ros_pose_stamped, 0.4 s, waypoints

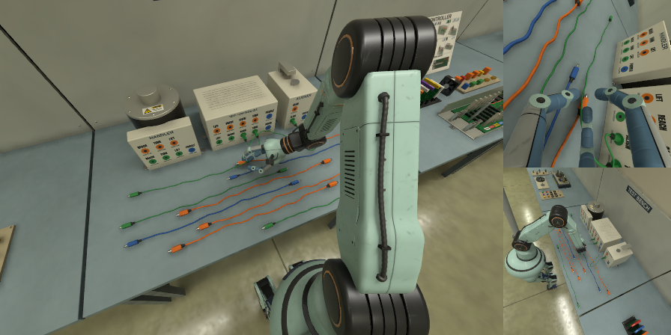R 457 25 70, 31 76 -57, 91 -7 41, 28, tips 0 -22 146, 19 11 146, -19 11 147. Base. Head -22 55. Camera 39 183 670, 53 -21 -82, -38 -93 0
pose: {position: {x: 0.4574, y: 0.0249, z: 0.0698}, orientation: {x: -0.585, y: -0.666, z: -0.438, w: 0.150}}
gripper: {position: 0.0276}
thumb: {thumb_x: 0.0000, thumb_y: -0.0215, thumb_z: 0.1465}
index: {index_x: 0.0189, index_y: 0.0113, index_z: 0.1464}
middle: {middle_x: -0.0189, middle_y: 0.0109, middle_z: 0.1465}
base: {forward: 0.0000, left: 0.0000, turn_left: 0.000}
head: {pan: -0.385, tilt: 0.961}

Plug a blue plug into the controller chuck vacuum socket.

pose: {position: {x: 0.4515, y: 0.0575, z: 0.0364}, orientation: {x: -0.440, y: -0.770, z: -0.398, w: 0.234}}
gripper: {position: 0.0278}
thumb: {thumb_x: 0.0000, thumb_y: -0.0221, thumb_z: 0.1465}
index: {index_x: 0.0198, index_y: 0.0117, index_z: 0.1463}
middle: {middle_x: -0.0188, middle_y: 0.0109, middle_z: 0.1465}
